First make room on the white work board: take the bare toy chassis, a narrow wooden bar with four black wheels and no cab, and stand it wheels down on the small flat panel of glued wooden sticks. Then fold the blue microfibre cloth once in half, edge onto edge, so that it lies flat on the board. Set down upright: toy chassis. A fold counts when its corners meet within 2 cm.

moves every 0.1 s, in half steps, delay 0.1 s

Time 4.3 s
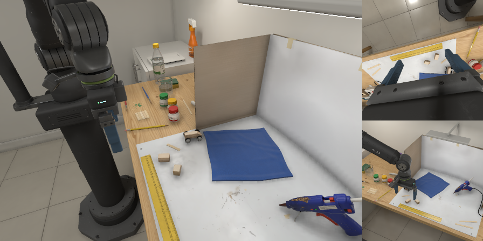C535 R456575342500600500467500595110

hold
R506504506502496500500
R515508513504488498496
R527516525506478496500
R540524536508466496492
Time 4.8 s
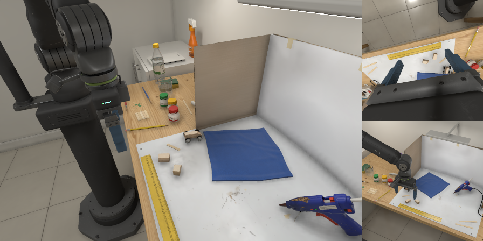C535 R459576345501600502460498592110

R552530548510458494500
R561534555514450491496
R563536559514448491500
R565540561514446491496
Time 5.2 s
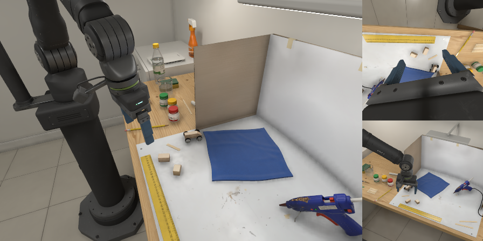C535 R471583355504599512432494573098

R565536561514446491500
R565538561516444491496
R565538561516446491500
R565538559516446491496
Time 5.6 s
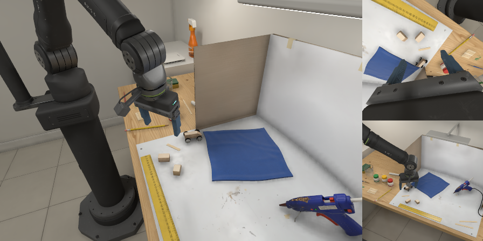C535 R484591368502597523409493540090

R563536559514446491500
R561536559514446491497
R559534557514450491500
R552532550514454491500
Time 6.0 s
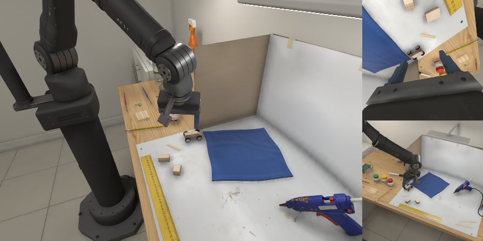C535 R497598380497595532400496503083

R542526540510464494500
R529518529508476496500
R517510515504486498500
R508504506502494498503
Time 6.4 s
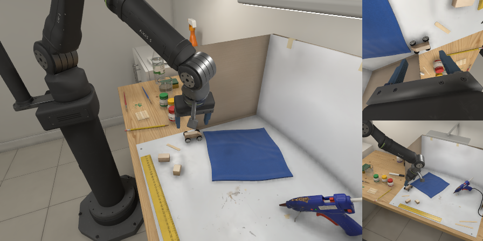C535 R503602386493593537402499483083

hold
hold
hold
R498500500500500500503
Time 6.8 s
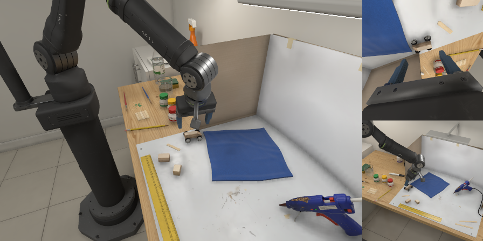C535 R504603387493593537402500482086

R500500500500500500496
hold
R500500500
hold
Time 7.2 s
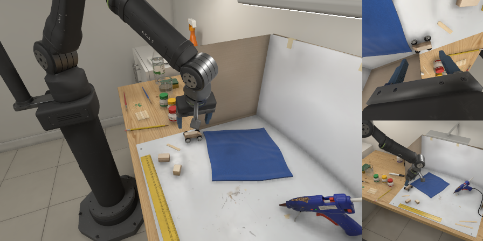C535 R504603387493593537402500482082

hold
R500516506
R501534512
R499550514
R501554512
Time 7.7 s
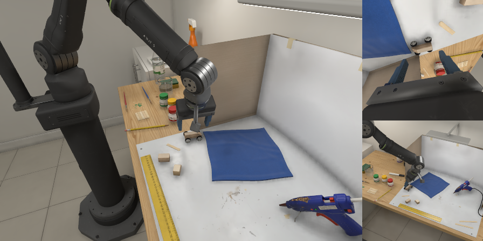C535 R503608388493593537402500482082

R500552508500498500500
R500542502
R500526500
hold
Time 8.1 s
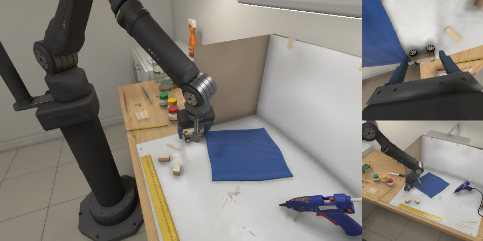C535 R503617389493593537402500481082

hold
R500500500500500500460
R500500500500500500460
R500500500500500500460
hold
R500500500500500500460
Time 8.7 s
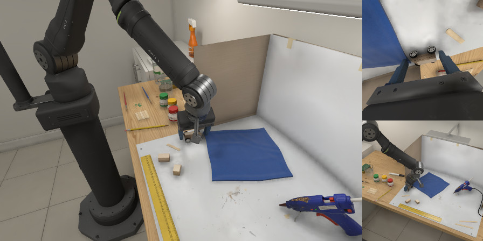C535 R504617389493593537402500481061

R500500500500500500460
R500500500500500500490
R500500500500500500490
R500500500500500500490
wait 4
R498480496
R492460494500502500500
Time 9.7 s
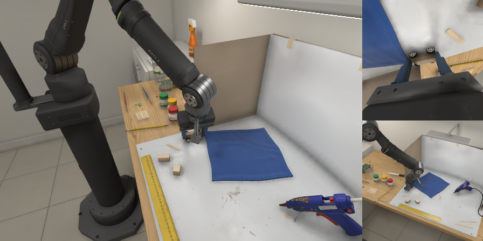C535 R503616389493593537402500481060

R472438493500512500500
R450430496500526500500
R422430502500542500500
R408444512500552500500
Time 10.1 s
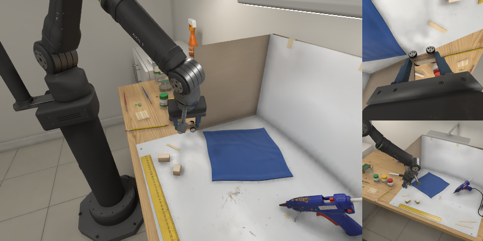C535 R494603388500593537400500498060

R405460528500558502500
R416474548500560502500
R431488565500560502500
R437496577500562500500
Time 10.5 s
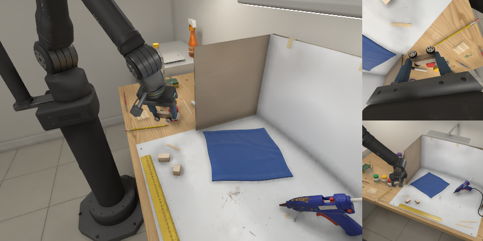C535 R477597397515593534408500540060

R446504583502558500500
R446504587502558500500
R446506589500558500500
R442508589500558500500
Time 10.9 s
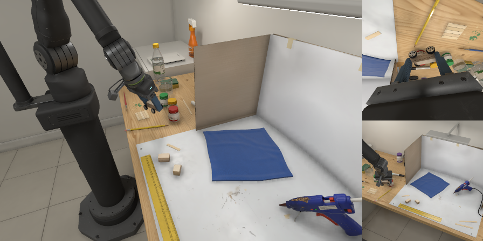C535 R465598415528593525433500574060

R440516579500550500500
R443522565502538500500
R452524550502526500500
R462520534500516500500
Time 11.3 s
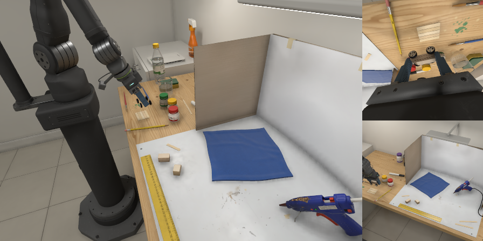C535 R454602429534593516458500591060

R479512517
R492506506500502500500
hold
hold
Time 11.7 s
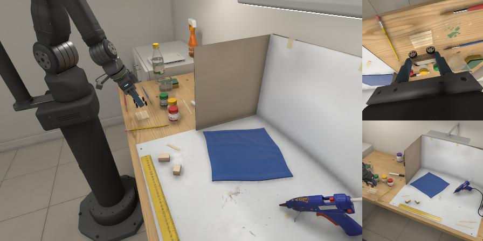C535 R451603431535593515461500592060

R500518500
R500538500
R500552498
R498552498500502500500
